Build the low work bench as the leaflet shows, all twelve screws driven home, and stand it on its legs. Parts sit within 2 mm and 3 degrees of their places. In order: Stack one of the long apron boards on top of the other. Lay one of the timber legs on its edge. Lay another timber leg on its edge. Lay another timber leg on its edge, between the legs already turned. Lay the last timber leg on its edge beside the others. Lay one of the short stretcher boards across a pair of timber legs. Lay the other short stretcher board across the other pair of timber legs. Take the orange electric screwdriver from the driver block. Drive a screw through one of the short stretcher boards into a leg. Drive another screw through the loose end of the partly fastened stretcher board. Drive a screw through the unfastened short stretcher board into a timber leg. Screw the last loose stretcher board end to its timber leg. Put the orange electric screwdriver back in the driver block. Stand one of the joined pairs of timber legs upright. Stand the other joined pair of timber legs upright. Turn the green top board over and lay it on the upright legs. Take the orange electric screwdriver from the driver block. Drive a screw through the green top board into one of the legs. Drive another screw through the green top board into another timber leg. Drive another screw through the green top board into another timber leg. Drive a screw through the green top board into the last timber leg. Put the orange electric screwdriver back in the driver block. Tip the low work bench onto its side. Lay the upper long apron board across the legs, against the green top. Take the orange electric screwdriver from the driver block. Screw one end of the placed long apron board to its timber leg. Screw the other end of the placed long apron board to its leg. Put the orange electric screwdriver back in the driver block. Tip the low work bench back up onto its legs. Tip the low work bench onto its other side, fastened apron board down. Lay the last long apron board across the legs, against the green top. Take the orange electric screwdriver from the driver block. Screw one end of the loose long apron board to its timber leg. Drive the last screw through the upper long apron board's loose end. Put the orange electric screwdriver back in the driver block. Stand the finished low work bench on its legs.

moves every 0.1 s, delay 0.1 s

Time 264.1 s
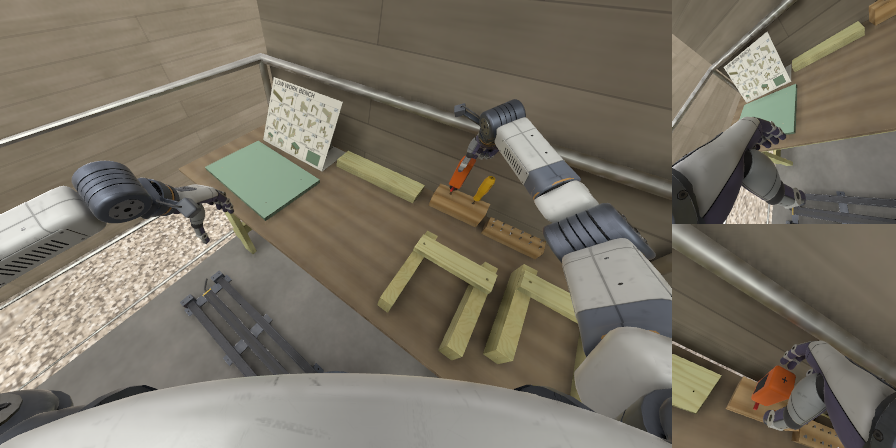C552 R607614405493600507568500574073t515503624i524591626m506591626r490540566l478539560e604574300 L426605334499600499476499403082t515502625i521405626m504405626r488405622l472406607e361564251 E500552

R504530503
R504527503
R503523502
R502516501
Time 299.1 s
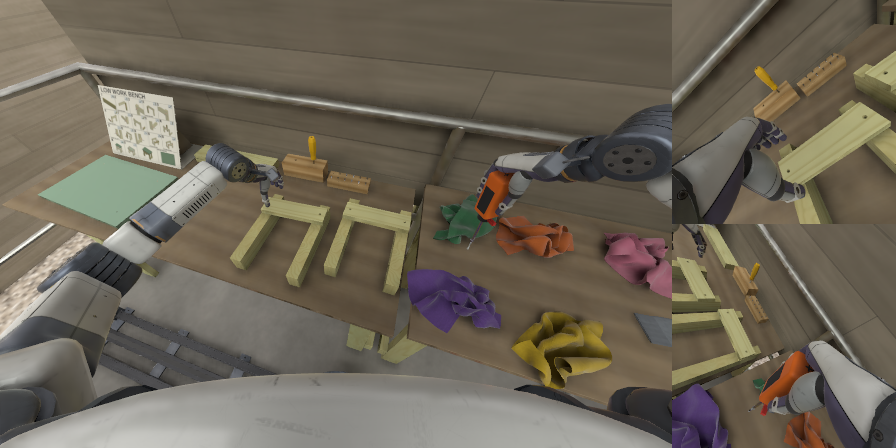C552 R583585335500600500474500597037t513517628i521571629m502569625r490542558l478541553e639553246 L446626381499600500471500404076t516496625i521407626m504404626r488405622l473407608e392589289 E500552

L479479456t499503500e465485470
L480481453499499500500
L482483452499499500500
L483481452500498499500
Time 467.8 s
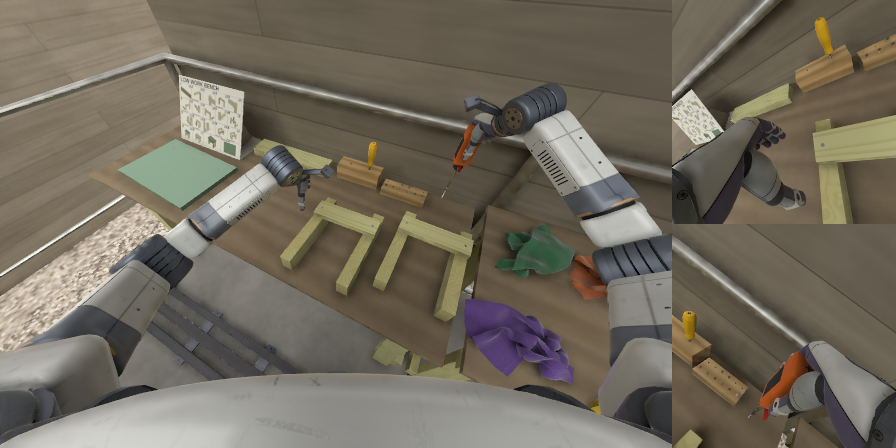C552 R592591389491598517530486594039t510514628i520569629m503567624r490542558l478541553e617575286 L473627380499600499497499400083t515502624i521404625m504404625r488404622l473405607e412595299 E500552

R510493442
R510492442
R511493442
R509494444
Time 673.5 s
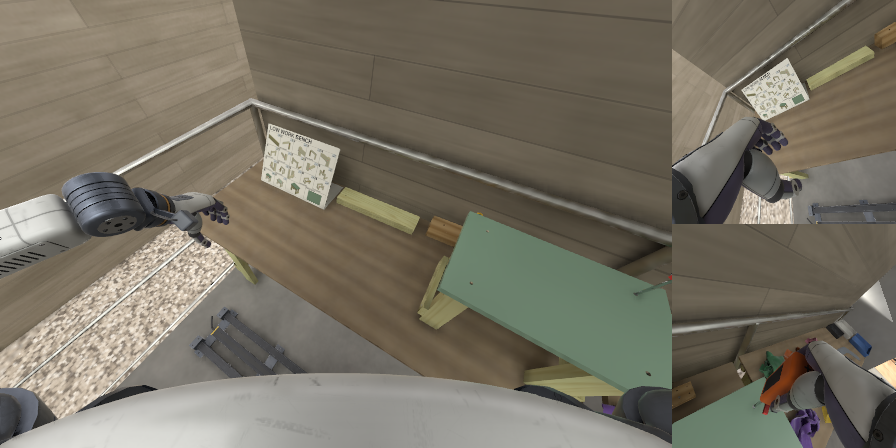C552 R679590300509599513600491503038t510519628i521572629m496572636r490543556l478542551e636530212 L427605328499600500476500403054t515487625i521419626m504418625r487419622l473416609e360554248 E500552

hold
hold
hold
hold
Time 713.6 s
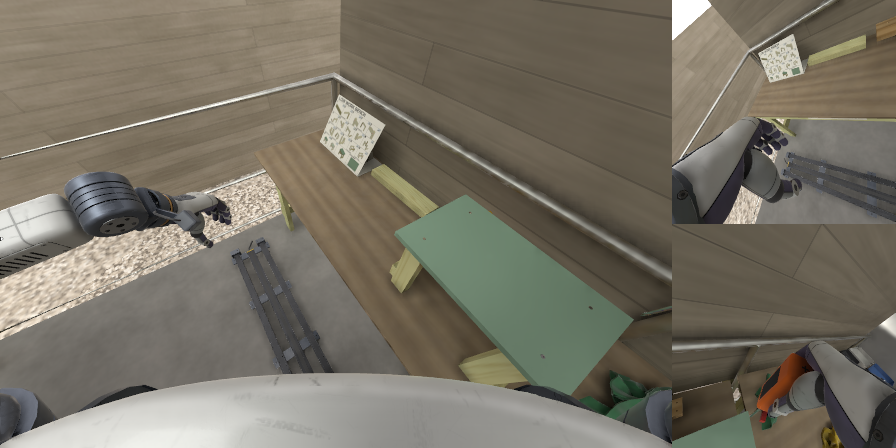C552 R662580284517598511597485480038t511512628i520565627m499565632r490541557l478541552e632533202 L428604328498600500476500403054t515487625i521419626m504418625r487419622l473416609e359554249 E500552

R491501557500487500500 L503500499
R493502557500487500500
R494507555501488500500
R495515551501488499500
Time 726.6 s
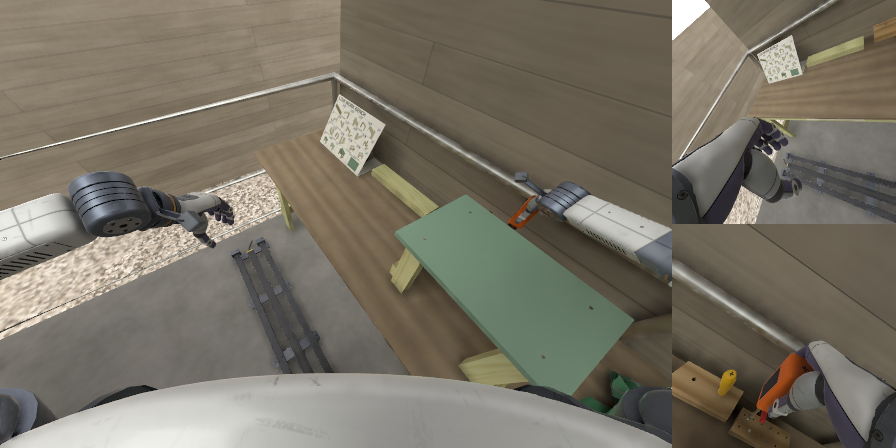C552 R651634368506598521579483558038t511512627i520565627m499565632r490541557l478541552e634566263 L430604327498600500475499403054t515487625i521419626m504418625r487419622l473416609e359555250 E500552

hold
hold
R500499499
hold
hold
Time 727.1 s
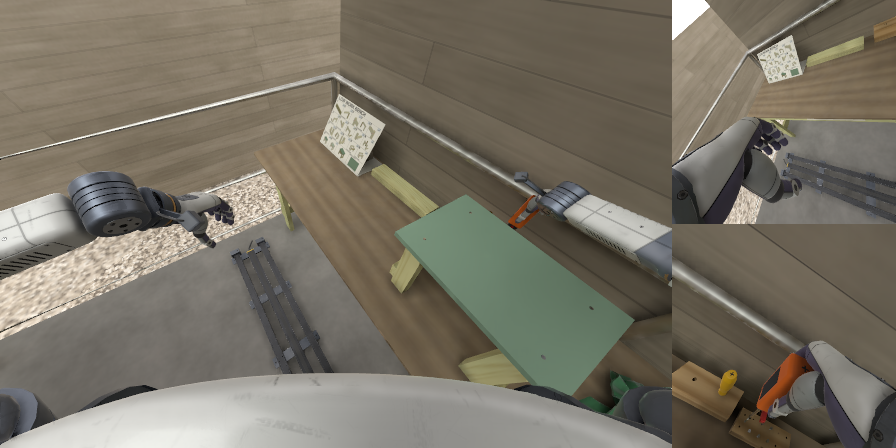C552 R651634368506598521579483558038t511512627i520565627m499565632r490541557l478541552e633566263 L430604327498600500475499403054t515487625i521419626m504418625r487419622l473416609e359555250 E500552

hold
R499492499500499500500
R497483498500498500500
R494470497501494500500
R491460496500491500500
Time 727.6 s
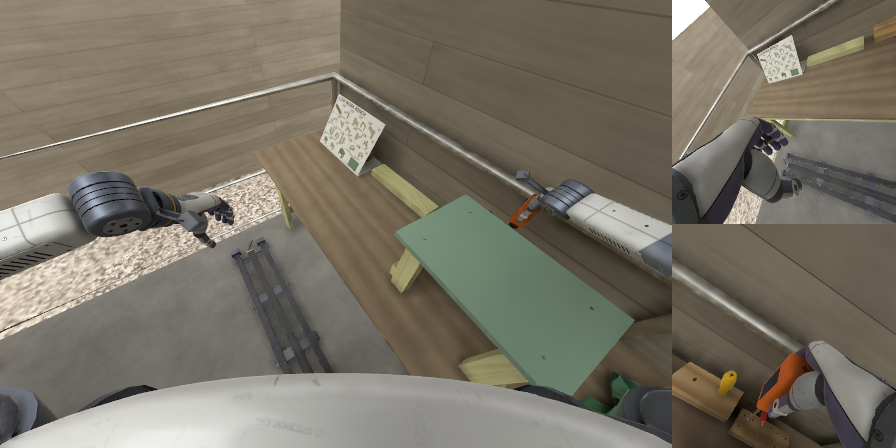C552 R650631368506598521579483559038t511512627i520565627m499565632r490541557l478541552e634565262 L430604327498600500475499403054t515487625i521419626m504418625r487419622l473416609e359555250 E500552

R489449495500488500500
R487445494500486500500
R485441494500484501500
R483443493500484501500
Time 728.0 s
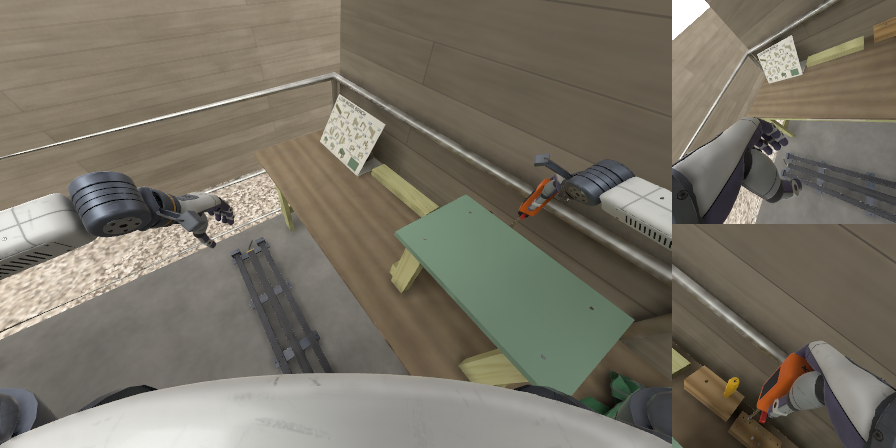C552 R646613366503597522569482570038t511512627i520565627m499565632r490541557l478541552e637558255 L430604327498600500475499403054t515487625i521419626m504418625r487419622l473416609e359555250 E500552

R482443493500484500500
R483445494500484500500
R483445495500484501500
R482446494500484501500
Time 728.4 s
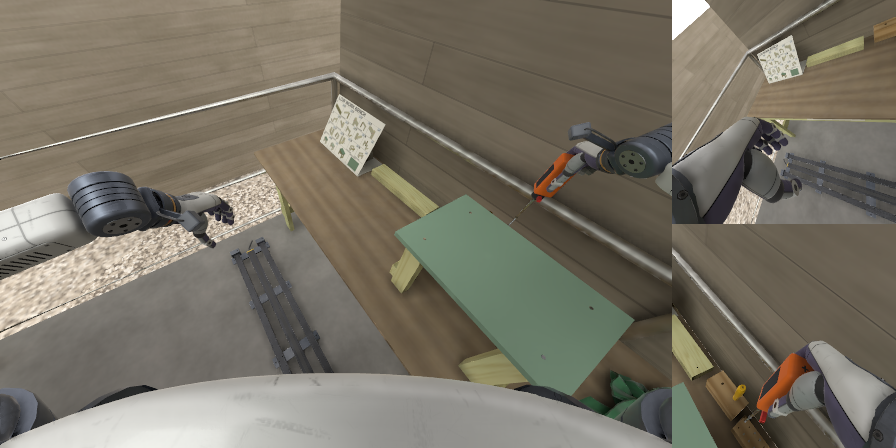C552 R639591363498598522551482584038t511512627i520565627m499565632r490541557l478541552e639552249 L430604327498600500475499403054t515487625i521419626m504418625r487419622l473416609e359555250 E500552

R475456491500484500500
R466469489500484500500
R457482486500485500500
R451489484500485500500
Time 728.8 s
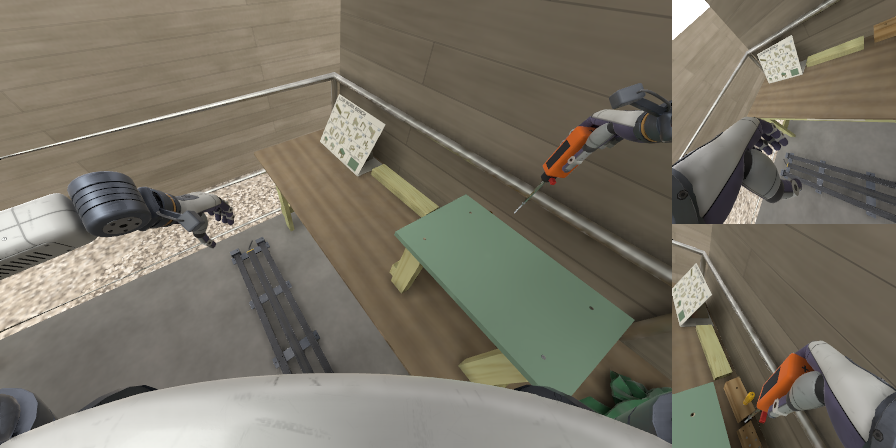C552 R629573360493598521531482593038t511512627i520565627m499565632r490541557l478541552e639550246 L430604327498600500475499403054t515487625i521419626m504418625r487419622l473416609e359555250 E500552

R447493483500485500500
R445495484500484501500
R446496484499484501500
R447498483499485501500
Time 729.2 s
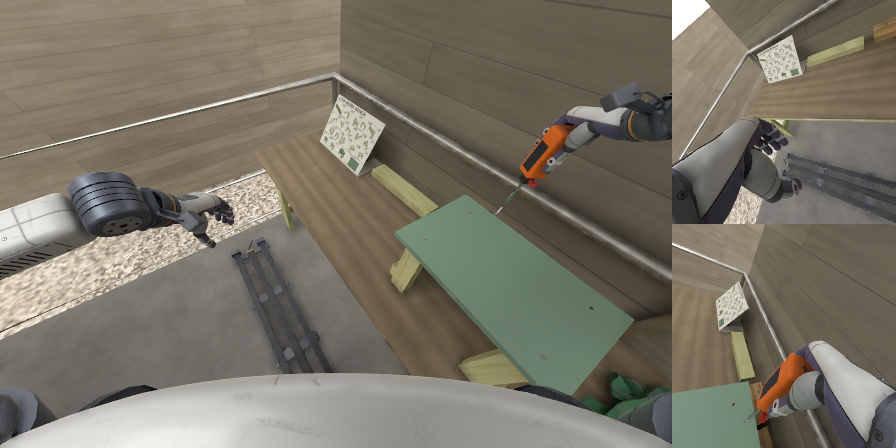C552 R608570353489597519511482598038t511512627i520565627m499565632r490541557l478541552e640549244 L430604327498600500475499403054t515487625i521419626m504418625r487419622l473416609e359555250 E500552

R448498483500485501500e500499505
R447497484500484501500e500499507
R447495484500484500500e499500514
R446495484500485500500e498502518
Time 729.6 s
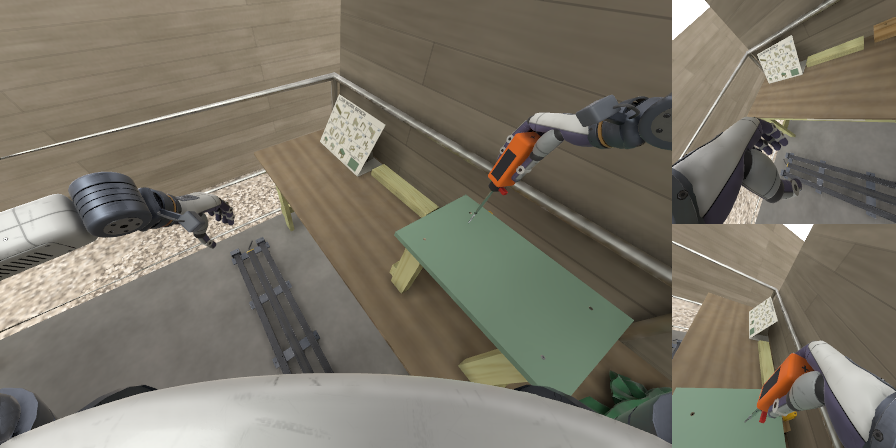C552 R589570347485597516493482598038t511512627i520565627m499565632r490541557l478541552e639549246 L430604327498600500475499403054t515487625i521419626m504418625r487419622l473416609e359554250 E500552

R448497485500485500500e497502521
R453499487499487500500
R464503490499490501500
R474506492500492501500
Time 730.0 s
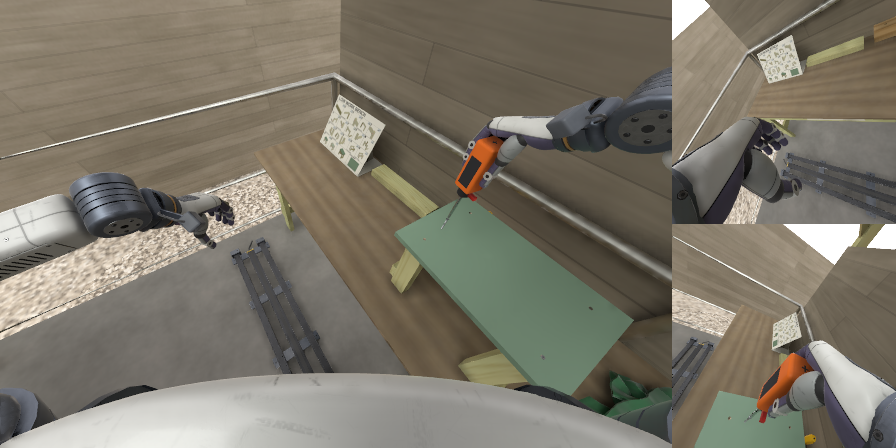C552 R566568340482598513470482594038t511512627i520565627m499565632r490541557l478541552e638550254 L430604327498600500475499403054t515487625i521419626m504418625r487419622l473416609e359555250 E500552

R487507496
R496506498
R500504500
hold
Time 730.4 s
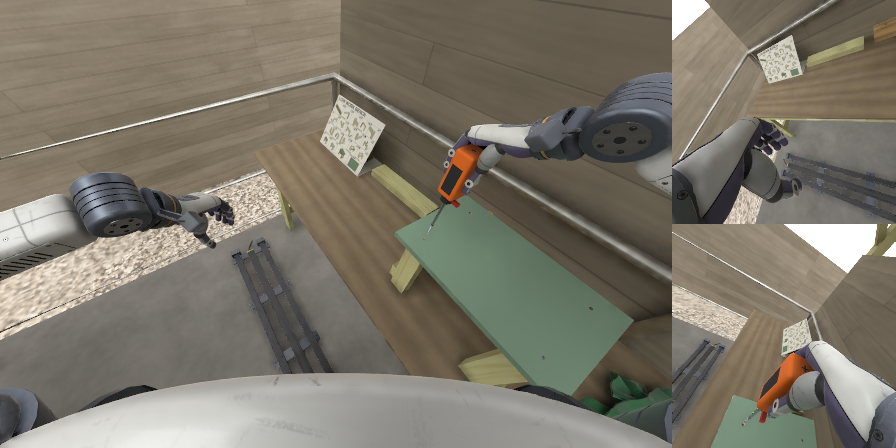C552 R559571338481597511464482591038t511512627i520565627m499565632r490541557l478541552e637551256 L430604327498600500475499403054t515487625i521419626m504418625r487419622l473416609e359555250 E500552

R500499500
hold
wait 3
R501498500
hold
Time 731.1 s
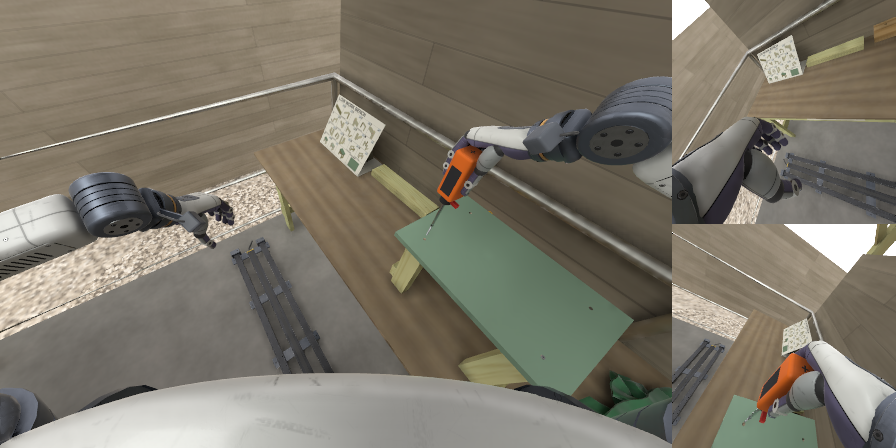C552 R559572338480597511464482591038t511512627i520565627m499565632r490541557l478541552e637551256 L430604327498600500475499403054t515487625i521419626m504418625r487419622l473416609e359555250 E500552

hold
hold
R500498502
R501497504499500499500
R501498504
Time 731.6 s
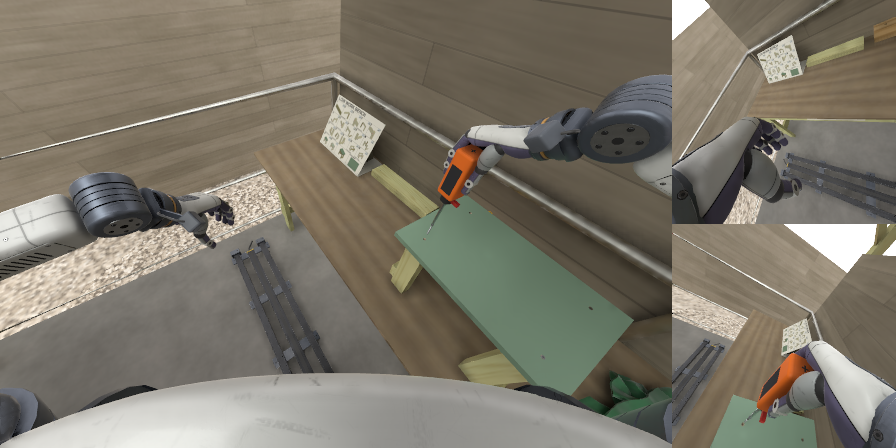C552 R559571339481597511464482592038t511512627i520565627m499565632r490541557l478541552e637551256 L430604327498600500475499403054t515487625i521419626m504418625r487419622l473416609e359555250 E500552

R500500502
R500501500
hold
hold
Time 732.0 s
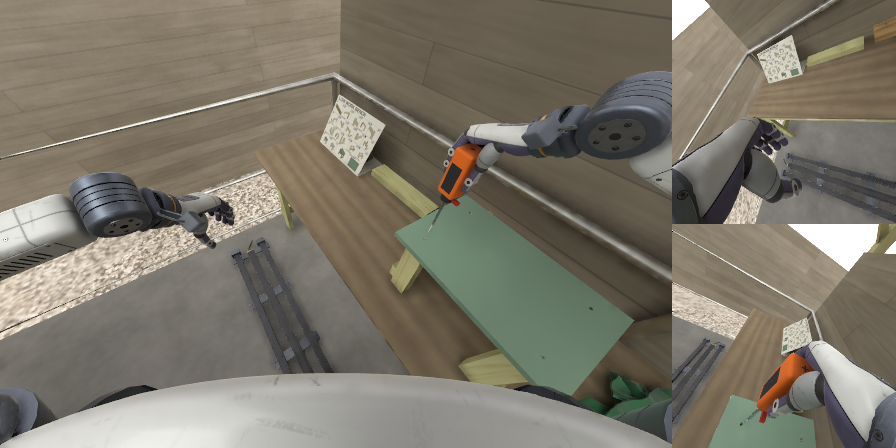C552 R559572339481598510464483592038t511512627i520565627m499565632r490541557l478541552e637551258 L430604327498600500475499403054t515487625i521419626m504418625r487419622l473416609e359555250 E500552

hold
hold
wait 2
R499503499
R498508499
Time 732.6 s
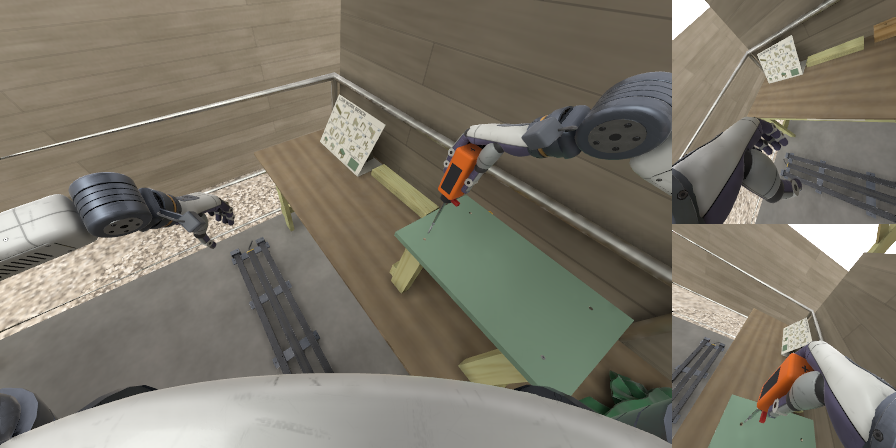C552 R559572339481598511464483592038t511512627i520565627m499565632r490541557l478541552e637551258 L430604327498600500475499403054t515487625i521419626m504418625r487419622l473416609e359555250 E500552

R498512498
R499513498
R499512498
R500510499
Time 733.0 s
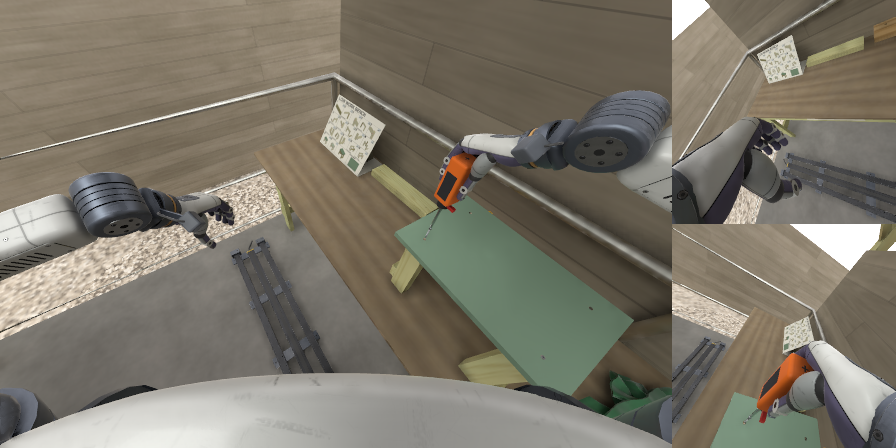C552 R559577339481598510464483592038t511512627i520565627m499565632r490541557l478541552e637552257 L430604327498600500475499403054t515487625i521419626m504418625r487419622l473416609e359555250 E500552

R500507500
R501505500
R501504500
hold
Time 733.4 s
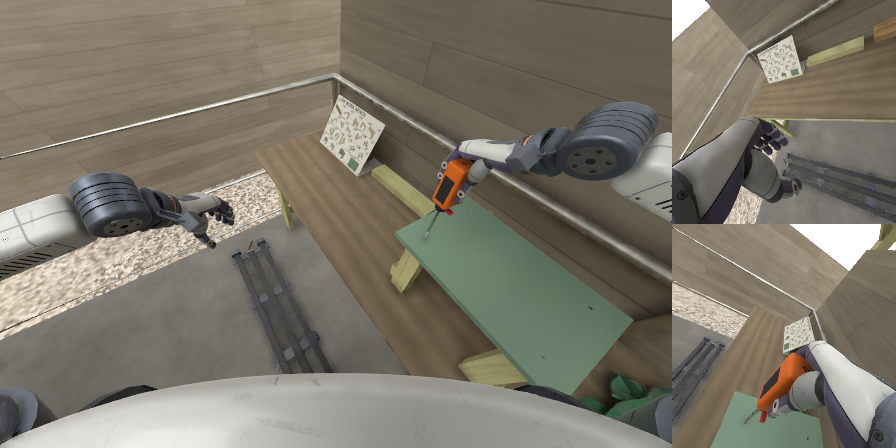C552 R559579339481598511464483592038t511512627i520565627m499565632r490541557l478541552e638553256 L430604327498600500475500403054t515487625i521419626m504418625r487419622l473416609e359555250 E500552

hold
R500500501
R500496500
R499487501
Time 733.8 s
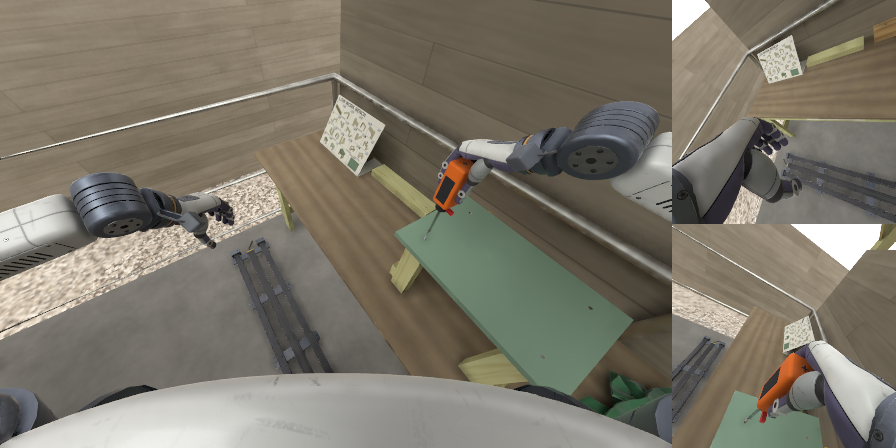C552 R559579339481598511464483592038t511512627i520565627m499565632r490541557l478541552e638552256 L430604327498600500475499403054t515487625i521419626m504418625r487419622l473416609e359555250 E500552

R499479501
R499479499
R499484498
R499493499
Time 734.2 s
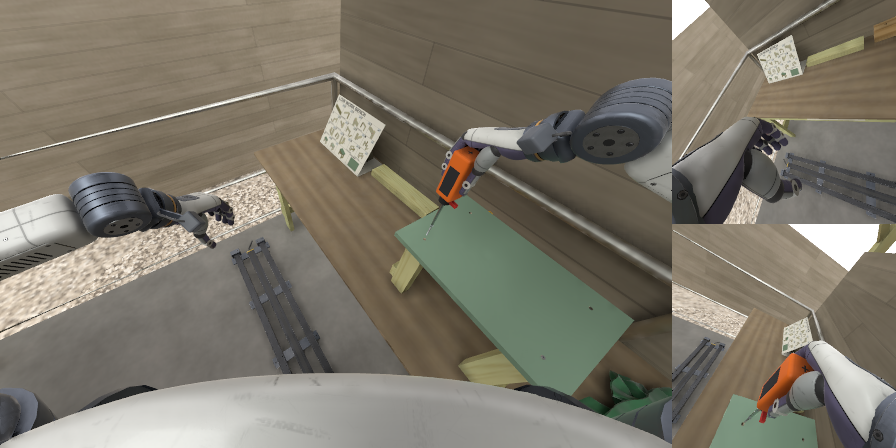C552 R559572339481598511464483592038t511512627i520565627m499565632r490541557l478541552e637552258 L430604327498600500475499403054t515487625i521419626m504418625r487419622l473416609e359555250 E500552

R500501500
hold
hold
hold
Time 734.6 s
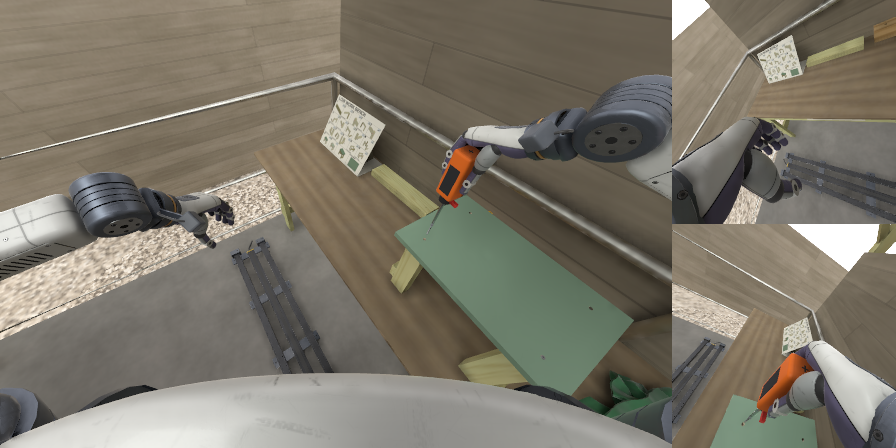C552 R559572339481598510464483592038t511512627i520565627m499565632r490541557l478541552e637552258 L430604327498600500475499403054t515487625i521419626m504418625r487419622l473416609e359555250 E500552

hold
hold
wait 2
R501504501
R502508501
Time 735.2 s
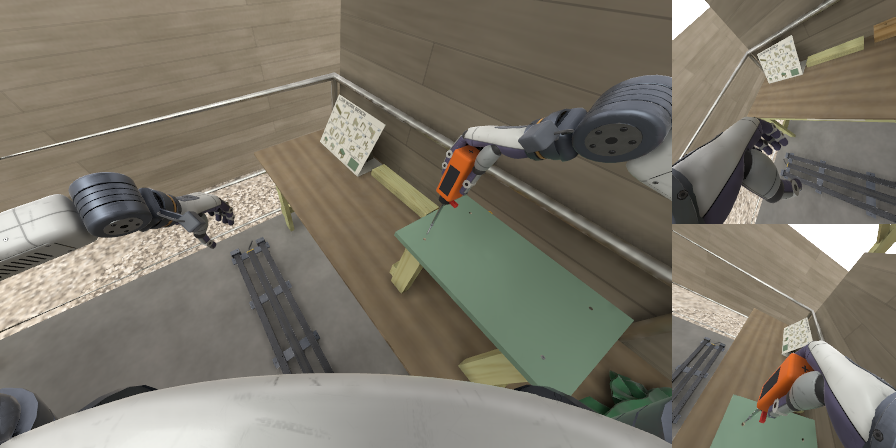C552 R559572339481598510464483592038t511512627i520565627m499565632r490541557l478541552e637552258 L430604327498600500475499403054t515487625i521419626m504418625r487419622l473416609e359555250 E500552

R501511500
R501511499
R500510499
R500508500
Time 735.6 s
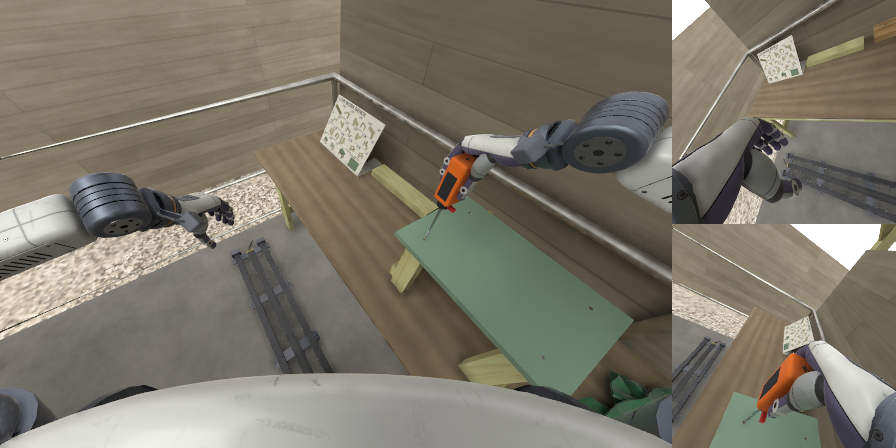C552 R559577339481598510464483592038t511512627i520565627m499565632r490541557l478541552e637552257 L430604327498600500475499403054t515487625i521419626m504418625r487419622l473416609e359555250 E500552

R500506500
R500506500
hold
hold
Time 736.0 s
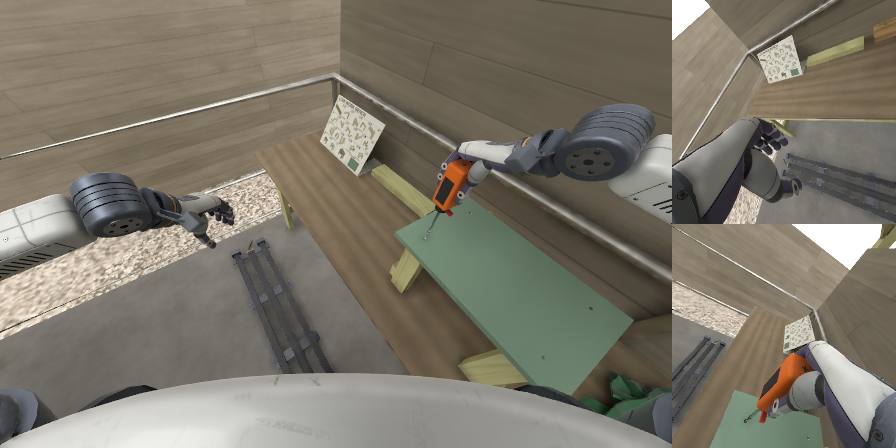C552 R559580339481598510464483592038t511512627i520565627m499565632r490541557l478541552e638553256 L430604327498600500475499403054t515487625i521419626m504418625r487419622l473416609e359555250 E500552

hold
R500501500
R500504500
R500505501
R500504501
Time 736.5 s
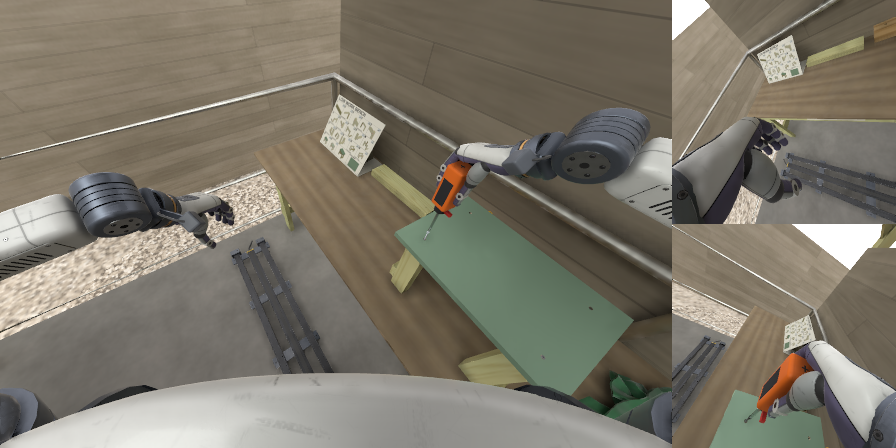C552 R559581339481598511464483592038t511512627i520565627m499565632r490541557l478541552e638553256 L430604327498600500475499403054t515487625i521419626m504418625r487419622l473416609e359555250 E500552

R500503501
R500503500
R500503499
R500502498
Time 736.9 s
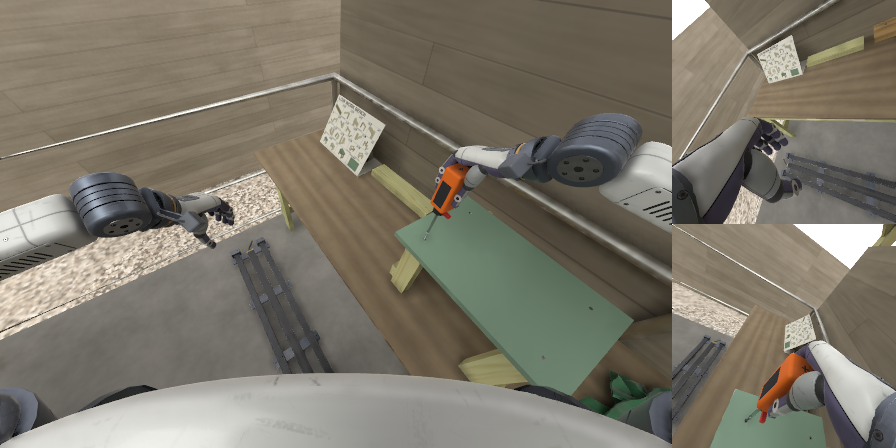C552 R559583340481598510464483592038t511512627i520565627m499565632r490541557l478541552e637554256 L430604327498600500475499403054t515487625i521419626m504418625r487419622l473416609e359555250 E500552

R500503497
R500504498
hold
hold
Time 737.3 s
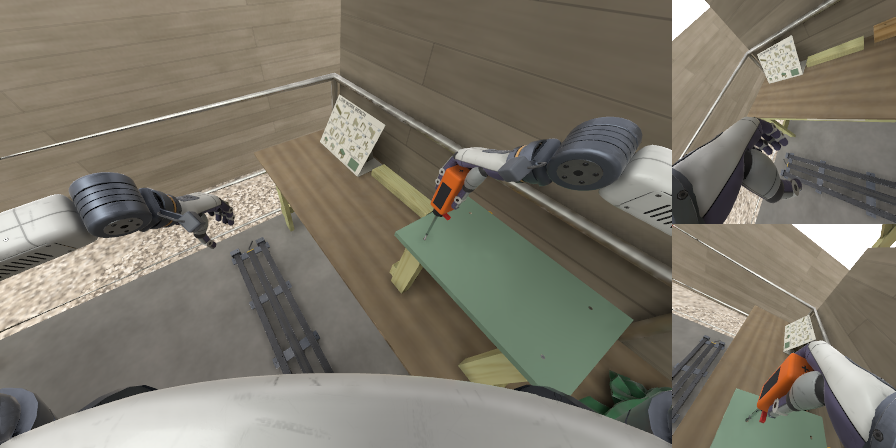C552 R559584339481598511464483592038t511512627i520565627m499565632r490541557l478541552e638553255 L430604327498600500475500403054t515487625i521419626m504418625r487419622l473416609e359555250 E500552

hold
R500503500
hold
hold
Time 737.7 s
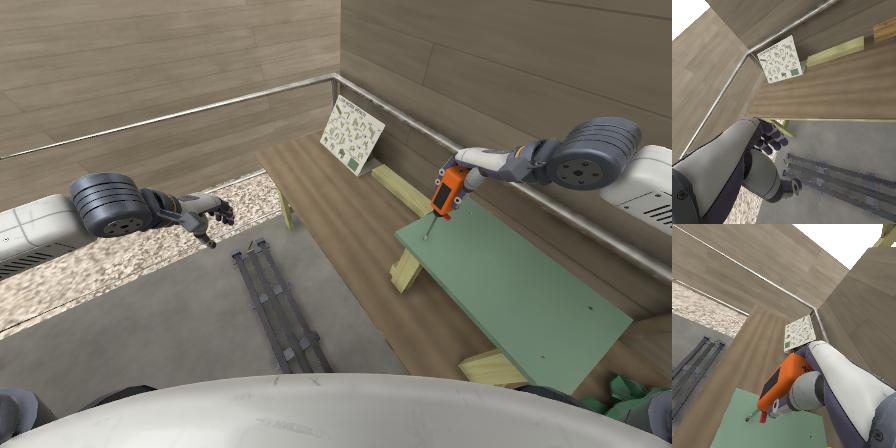C552 R559584339481598511464483592038t510512627i520565627m499565632r490541557l478541552e638553255 L430604327498600500475499403054t515487625i521419626m504418625r487419622l473416609e359555250 E500552

R500504500
R501505501
R501506501
R500507500
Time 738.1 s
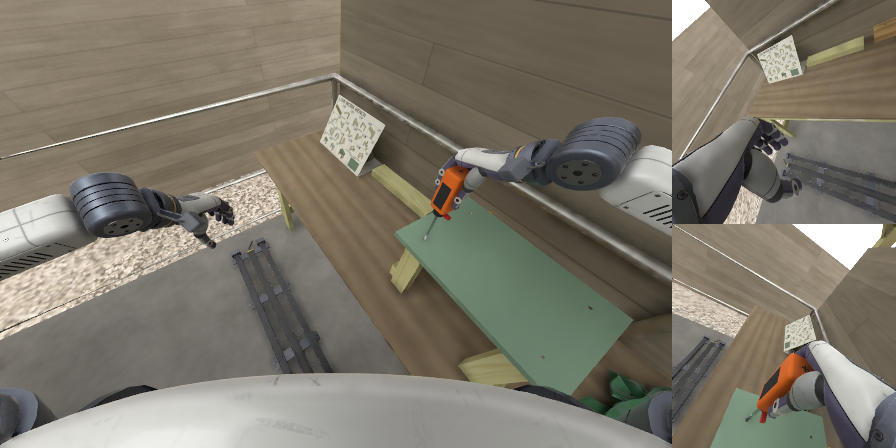C552 R559584339481598511463483591038t510512627i520565627m499565632r490541557l478541552e638554256 L430604327498600500475500403054t515487625i521419626m504418625r487419622l473416609e359555250 E500552

R500508500
R500508500
R500509500
hold
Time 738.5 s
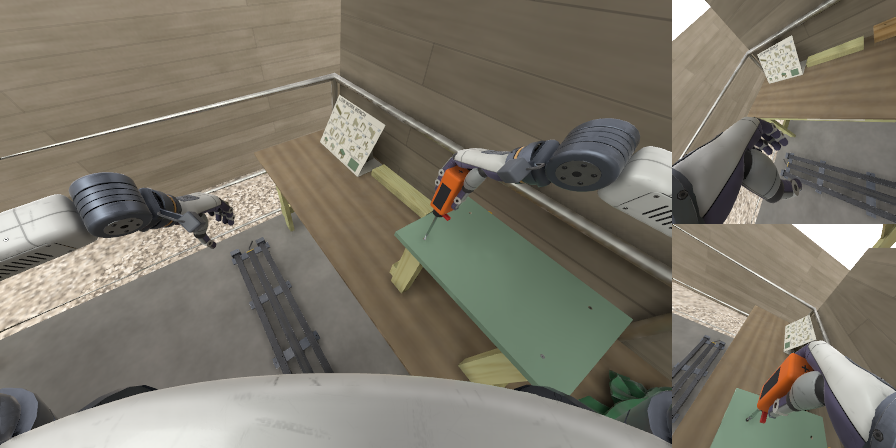C552 R559584339481598511463483591038t510512627i520565627m499565632r490541557l478541552e638554256 L430604327498600500475500403054t515487625i521419626m504418625r487419622l473416609e360555251 E500552

R501509501
hold
R501510501
R500510501
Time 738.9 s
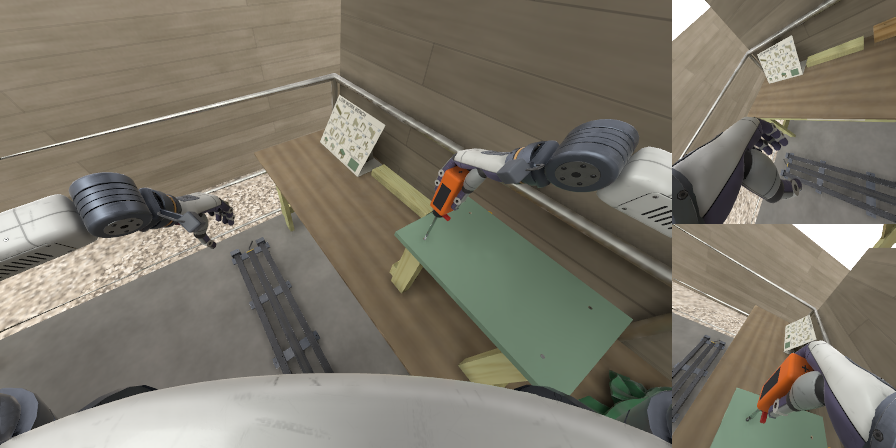C552 R559584339481598511463483591038t510512627i520564627m499565632r490541557l478541552e638554256 L430604327498600500475500403054t515487625i521419626m504418625r487419622l473416609e360555251 E500552

hold
hold
hold
hold
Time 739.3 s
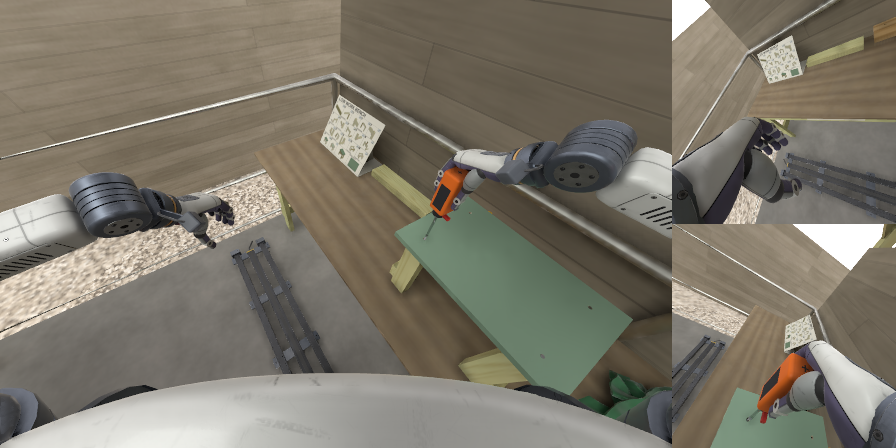C552 R559585339482598511463483591038t510512627i520564627m499565632r490541557l478541552e638554256 L430604327498600500475500403054t515487625i521419626m504418625r487419622l473416609e360555251 E500552

R501509501
R501510501
hold
R501510502
